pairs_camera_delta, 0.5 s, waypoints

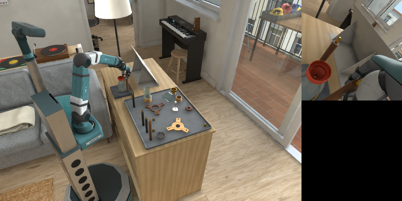R -200 -196 1751, 3 77 64, 47 -58 67, 9, tips 14 32 124, 21 60 125, 4 52 125. Base. Camera 1094, -4 -79 -62

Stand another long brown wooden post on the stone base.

position x=+0 y=+6 z=+5 rotation rx=-0.5 ry=+0.0 rz=-0.3 grip=-9 thumb thumb_x=+2 thumb_y=+17 thumb_z=-6 index index_x=-1 index_y=-15 index_z=-6 middle middle_x=+0 middle_y=-2 middle_z=-1 | base forward=+0 left=+0 turn_left=+0.0
